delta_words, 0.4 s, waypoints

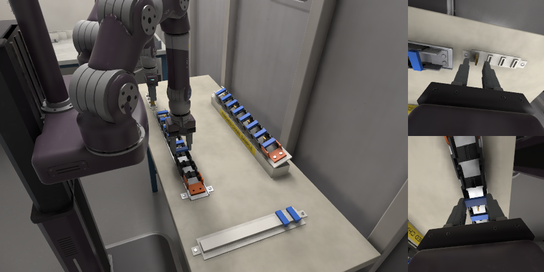R -72 598 745, 0 100 -1, -94 0 -35, 47. L -240 602 1144, 0 100 -1, -34 0 94, 32. Base. Camera 658, 1 59 81, 100 -2 0

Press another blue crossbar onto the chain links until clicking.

R right 1 down 5 near 1 tipaway 0 close 10 L left 2 down 8 away 1 ccw 1 B500500500
